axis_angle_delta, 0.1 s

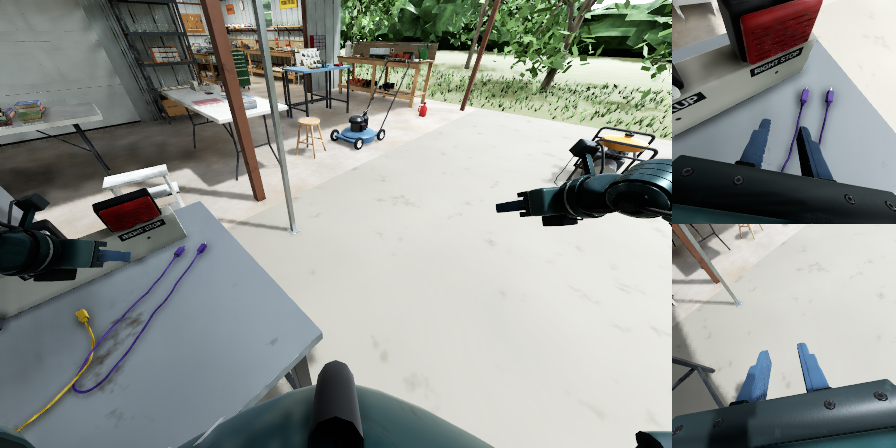R 527 -391 177, 74 10 -67, 14 -99 1, 34. L 443 477 107, 64 1 -77, 1 -100 0, 34. Base. Head 0 40. Camera 114 0 473, 77 0 -64, 0 -100 0

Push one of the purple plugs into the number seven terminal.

right position: 0.0 0.0 0.0; rotation: 0.77 -0.12 0.63 0.1
left position: 3.9 -3.4 -1.8; rotation: -0.14 -0.07 -0.99 2.4
base: 0.0 0.0 0.0
